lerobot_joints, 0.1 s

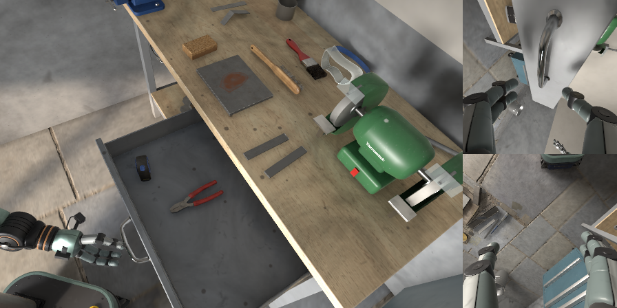R joints 54 0 54 0 -108 -90, 656 -238 204, 0 0 -100, 0 100 0, 126, tips 0 -75 146, 12 74 147, -12 74 147. L joints -52 0 113 -152 -13 -14, 317 264 61, 95 10 -31, 28 23 93, 71, tips 0 45 146, 12 -42 147, -12 -45 147. Torso joints 734. Camera 581 130 870, -5 53 -84, 97 23 9
{"right_j1.pos": 53.6, "right_j2.pos": 0.0, "right_j3.pos": 54.5, "right_j4.pos": -0.1, "right_j5.pos": -108.1, "right_j6.pos": -90.0, "right_grip.pos": 100, "right_thumb_x.pos": 0.0, "right_thumb_y.pos": -74.9, "right_thumb_z.pos": 145.6, "right_index_x.pos": 11.5, "right_index_y.pos": 73.6, "right_index_z.pos": 146.7, "right_middle_x.pos": -11.5, "right_middle_y.pos": 73.6, "right_middle_z.pos": 146.7, "left_j1.pos": -52.3, "left_j2.pos": 0.4, "left_j3.pos": 112.6, "left_j4.pos": -151.6, "left_j5.pos": -13.2, "left_j6.pos": -13.9, "left_grip.pos": 56, "left_thumb_x.pos": 0.0, "left_thumb_y.pos": 44.6, "left_thumb_z.pos": 145.8, "left_index_x.pos": 11.5, "left_index_y.pos": -42.4, "left_index_z.pos": 146.8, "left_middle_x.pos": -11.5, "left_middle_y.pos": -44.5, "left_middle_z.pos": 146.6, "t1.pos": 734.0}

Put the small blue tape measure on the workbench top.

{"right_j1.pos": 53.5, "right_j2.pos": 0.0, "right_j3.pos": 54.6, "right_j4.pos": -0.1, "right_j5.pos": -108.2, "right_j6.pos": -90.0, "right_grip.pos": 100, "right_thumb_x.pos": 0.0, "right_thumb_y.pos": -74.9, "right_thumb_z.pos": 145.6, "right_index_x.pos": 11.5, "right_index_y.pos": 73.6, "right_index_z.pos": 146.8, "right_middle_x.pos": -11.5, "right_middle_y.pos": 73.6, "right_middle_z.pos": 146.8, "left_j1.pos": -52.5, "left_j2.pos": 4.3, "left_j3.pos": 116.6, "left_j4.pos": -155.1, "left_j5.pos": -4.6, "left_j6.pos": -6.5, "left_grip.pos": 57, "left_thumb_x.pos": 0.0, "left_thumb_y.pos": 44.4, "left_thumb_z.pos": 145.3, "left_index_x.pos": 11.5, "left_index_y.pos": -43.5, "left_index_z.pos": 146.7, "left_middle_x.pos": -11.5, "left_middle_y.pos": -44.0, "left_middle_z.pos": 147.0, "t1.pos": 734.0}
